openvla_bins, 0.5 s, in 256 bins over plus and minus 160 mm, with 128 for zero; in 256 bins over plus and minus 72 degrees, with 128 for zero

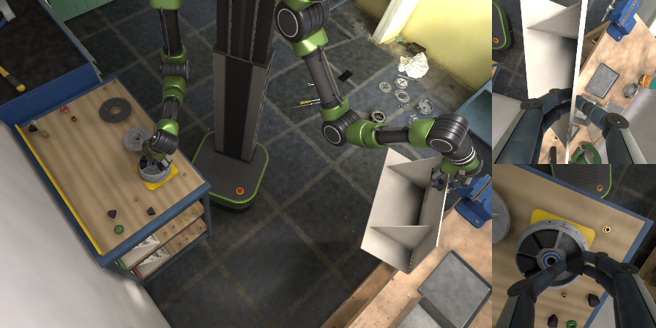R -356 -2 1334, -4 45 89, 91 38 -15, 21, tips 0 -19 145, 12 19 146, -12 20 146. L 584 62 948, 14 52 84, 90 28 -32, 0, tips 0 6 145, 12 -7 146, -12 -8 146. Base. Camera 2176, 7 -44 -89

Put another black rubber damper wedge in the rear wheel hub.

128 131 131 128 128 128 13 128 125 129 128 130 128 128 130 128 128 128 128 128 128 128 0 128 128 128 128 128 128 128 128 128 128 128 128
